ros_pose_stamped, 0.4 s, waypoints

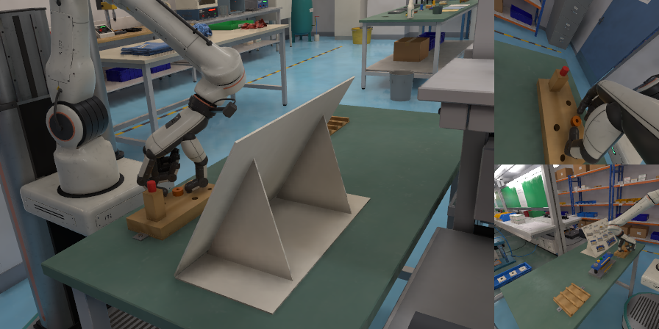R 378 2 24, 0 0 -100, -64 -77 0, 19, tips 24 38 154, 24 95 155, 9 61 105, -14 57 94, -30 56 85. Base. Camera 1080 -645 465, -57 73 -37, 81 59 -7
pose: {position: {x: 0.3779, y: 0.0023, z: 0.0241}, orientation: {x: 0.940, y: -0.341, z: 0.001, w: 0.002}}
gripper: {position: 0.0190}
thumb: {thumb_x: 0.0243, thumb_y: 0.0378, thumb_z: 0.1544}
index: {index_x: 0.0243, index_y: 0.0947, index_z: 0.1554}
middle: {middle_x: 0.0091, middle_y: 0.0614, middle_z: 0.1053}
ring: {ring_x: -0.0140, ring_y: 0.0570, ring_z: 0.0936}
little: {little_x: -0.0304, little_y: 0.0555, little_z: 0.0846}
base: {forward: 0.0000, left: 0.0000, turn_left: 0.000}

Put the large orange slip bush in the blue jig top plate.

pose: {position: {x: 0.3784, y: 0.0029, z: 0.0244}, orientation: {x: 0.940, y: -0.341, z: 0.000, w: -0.001}}
gripper: {position: 0.0114}
thumb: {thumb_x: 0.0243, thumb_y: 0.0437, thumb_z: 0.1544}
index: {index_x: 0.0242, index_y: 0.0906, index_z: 0.1565}
middle: {middle_x: 0.0090, middle_y: 0.0616, middle_z: 0.1047}
ring: {ring_x: -0.0137, ring_y: 0.0567, ring_z: 0.0933}
little: {little_x: -0.0300, little_y: 0.0556, little_z: 0.0847}
base: {forward: 0.0000, left: 0.0001, turn_left: 0.000}
